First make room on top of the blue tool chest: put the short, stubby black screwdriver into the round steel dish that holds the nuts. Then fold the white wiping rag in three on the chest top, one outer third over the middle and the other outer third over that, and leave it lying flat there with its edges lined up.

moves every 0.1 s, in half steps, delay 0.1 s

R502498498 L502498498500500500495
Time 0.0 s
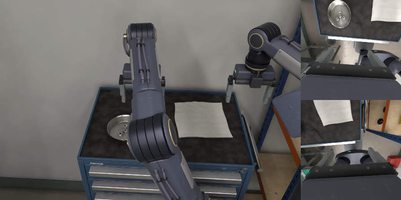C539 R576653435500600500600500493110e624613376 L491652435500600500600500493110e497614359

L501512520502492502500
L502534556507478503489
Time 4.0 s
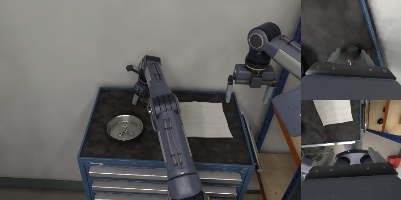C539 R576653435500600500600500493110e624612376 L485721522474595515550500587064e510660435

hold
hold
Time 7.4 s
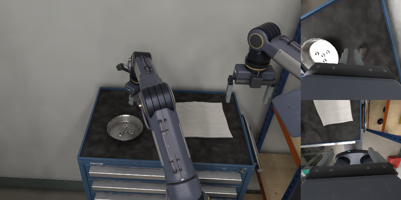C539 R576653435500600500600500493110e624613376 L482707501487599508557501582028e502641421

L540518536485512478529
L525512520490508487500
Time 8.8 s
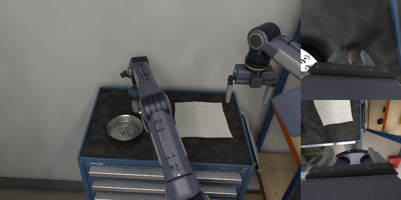C539 R576653435500600500600500493110e624613376 L488722507500600499562501578064e502655430

L502498498502500500460
L502496498500500500460
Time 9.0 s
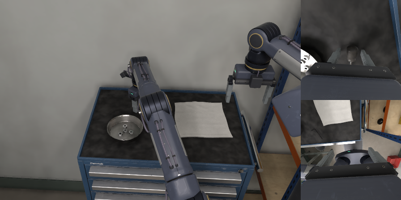C539 R576653435500600500600500493110e624613376 L488722507500600500562500578056e502654430

L502496498500500500464
L502498498
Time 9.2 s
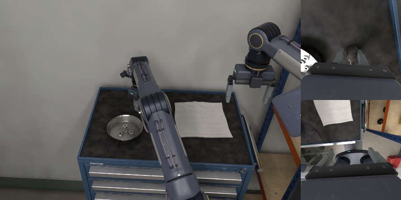C539 R576653435500600500600500493110e624613376 L488721507500600500562500578036e502655430

hold
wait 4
L503458493
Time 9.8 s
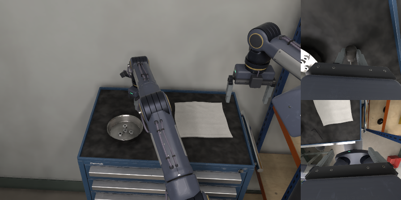C539 R576653435500600500600500493110e624613376 L488721507500600500562500578035e502655430

L502420488
L492410471500498500500
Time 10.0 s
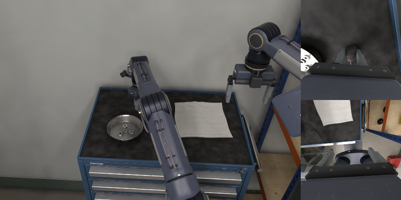C539 R576653435500600500600500493110e624613376 L488719507500600500562500578035e502654430

L479426453500496500500
L462456433500496500500
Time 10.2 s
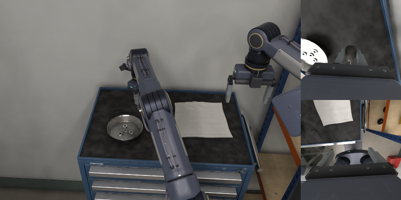C539 R576653435500600500600500493110e624613376 L487709505500600500562500579035e502650427

L452482422500494500500
L447496415498494500500
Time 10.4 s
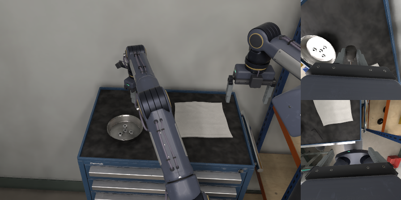C539 R576653435500600500600500493110e624613376 L483704498500600500561500580035e499642421

L449498417498494500500
L449498415500494500500
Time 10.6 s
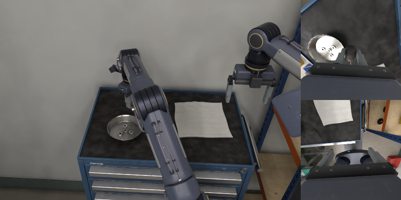C539 R576653435500600500600500493110e624613376 L476704488500600500558500581035e495634410

L451502418500494500500
L460518435500496500500
